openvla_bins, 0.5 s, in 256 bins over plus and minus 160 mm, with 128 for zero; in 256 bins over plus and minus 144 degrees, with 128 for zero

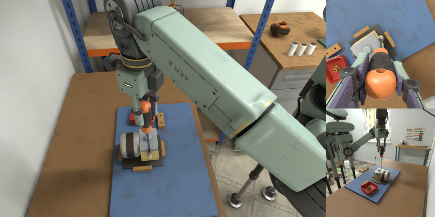R -46 11 505, 0 68 73, -46 65 -61, 31. Camera 632, 0 -69 -73

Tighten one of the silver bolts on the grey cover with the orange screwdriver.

129 131 125 128 90 88 42
